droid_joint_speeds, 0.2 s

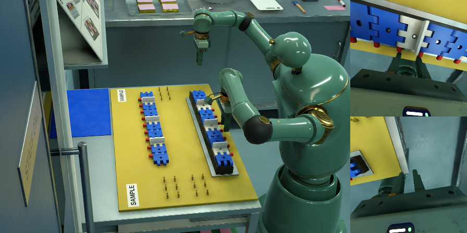R joints 149 61 -108 102 -114 127 -11, 517 -340 117, 1 1 -100, 10 -99 -1, 22. L joints 129 34 -88 118 -107 115 53, 451 108 62, 0 0 -100, 10 -99 0, 38. Torso joints 133. Base. Camera 754 1571 1083, -6 -83 -56, -100 5 4

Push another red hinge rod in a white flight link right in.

[0.00, 0.00, 0.00, 0.00, 0.00, 0.00, 0.00, 0.80, 0.00, 0.00, -0.03, -0.05, -0.02, -0.01, -0.05, 0.65, 0.000, 0.000, 0.000, 0.00]
